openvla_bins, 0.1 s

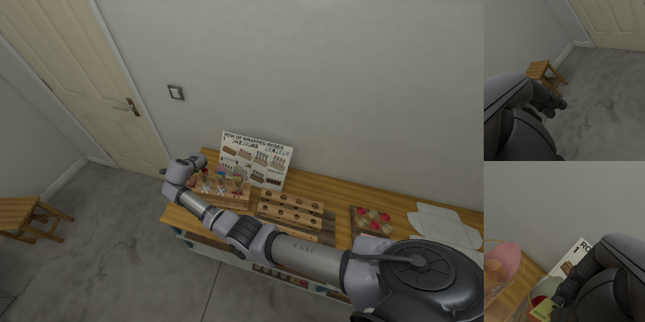R -205 37 846, 3 49 87, 15 -86 48, 0, tips 14 39 124, 21 52 126, 5 52 125, -11 41 61, -27 39 55. L -475 528 464, 0 62 79, 74 53 -41, 96, tips 15 12 123, 26 -105 124, 5 -106 125, -16 -106 122, -40 -102 103. Base. Head -48 52. Camera 1024, 0 -61 -79

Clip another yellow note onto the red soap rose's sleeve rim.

128 128 129 129 129 128 0 128 128 128 128 128 128 128 128 128 128 128 128 128 128 128 128 128 128 128 128 128 255 128 128 128 128 128 128 128 128 128 128 128 128 128 128 128 128 128 128 128 128
